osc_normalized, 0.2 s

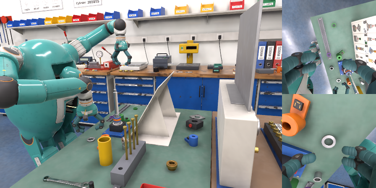R 317 -119 52, -10 17 -98, -87 -50 0, 47, tips 0 -33 130, 12 31 131, -12 31 131. L 322 275 307, 0 0 -100, 96 -28 0, 48, tips 0 33 129, 12 -32 131, -12 -32 131. Base. Camera 843 -850 457, -33 91 -26, 94 33 -4

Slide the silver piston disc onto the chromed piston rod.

[-0.002, -0.006, -0.110, 0.000, 0.000, 0.000, 0.25, 0.000, 0.000, 0.000, 0.000, 0.000, 0.000, 0.000, 0.000, 0.000, 0.000, 0.000, 0.000, 0.000, 0.000, 0.000, 0.23, 0.000, 0.000, 0.000, 0.000, 0.000, 0.000, 0.000, 0.000, 0.000, 0.000, 0.000, 0.000]
